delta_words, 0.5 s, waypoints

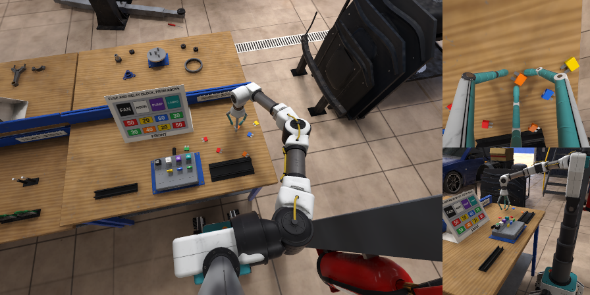R 89 1120 649, 0 100 -1, 84 -1 -55, 42, tips 0 -28 199, 24 13 199, -24 14 199. Base. Camera 1136, 0 91 41, 100 0 0

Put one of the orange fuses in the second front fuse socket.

R right 3 up 28 near 2 tipaway 8 tipleft 12 open 4t500499500i502501501m498501501 B500500500
